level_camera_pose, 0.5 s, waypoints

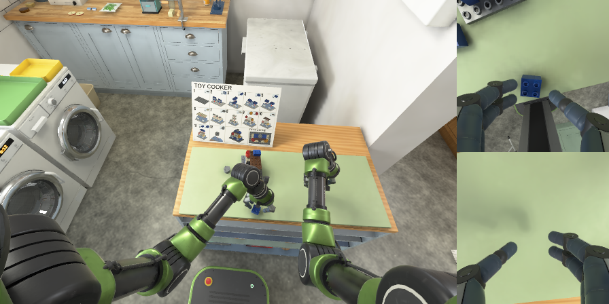R 371 808 385, 0 100 0, -99 0 13, 42, tips 0 -30 145, 12 29 146, -12 29 146. L 120 827 290, 0 100 1, 91 0 -42, 43, tips 0 31 145, 12 -29 146, -12 -29 146. Base. Camera 884, 0 83 56, 100 0 0
R593702346500600500401500513042t500500500i500500500m500500500 L530707323500600501591500458043t500500500i500500500m500500500 B500500500

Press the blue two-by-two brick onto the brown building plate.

L529710322500600500590500457042t500498500
